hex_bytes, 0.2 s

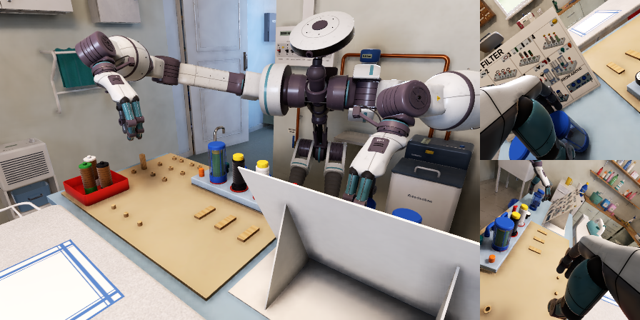R -330 248 843, 0 100 0, 63 0 -77, 55, tips 21 21 153, 30 96 155, 6 95 155. L 273 364 593, 0 100 0, 64 0 77, 74, tips 22 -11 154, 30 -105 155, 6 -105 154. Base. Camera 479, -1 38 92, 100 2 0

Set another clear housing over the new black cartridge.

8008008008008008008A38008008008008008008008008007FA80C80B80080080071E7FE7BB8008008438008008437FF800800800
